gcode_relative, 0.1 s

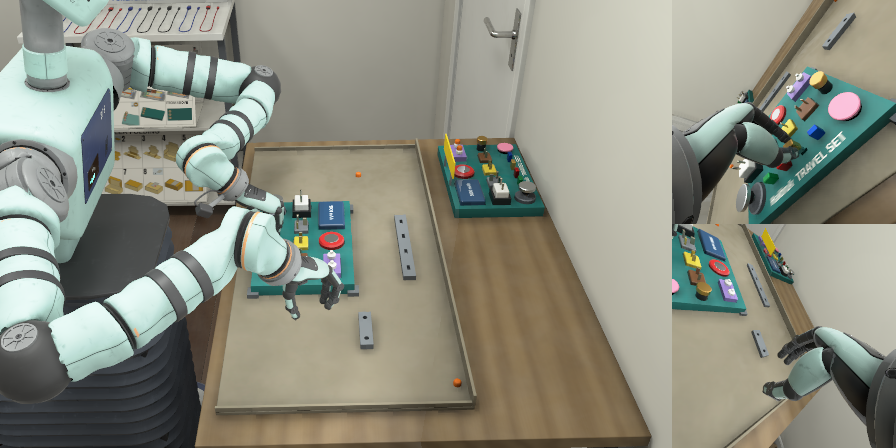R 483 -288 948, 0 0 -100, 85 52 0, 39, tips 12 14 105, 18 65 106, 4 65 105. L 402 6 866, 9 9 -99, -100 0 -9, 0, tips 12 -30 104, 14 -46 106, 6 -38 53. Base. Camera 513 -1069 1670, 1 81 -59, 100 -2 -1

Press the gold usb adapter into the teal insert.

T2 G91 G1 X0.2 Y0.1 Z-0.9 A0.0 B-0.7 C0.7 S0.2
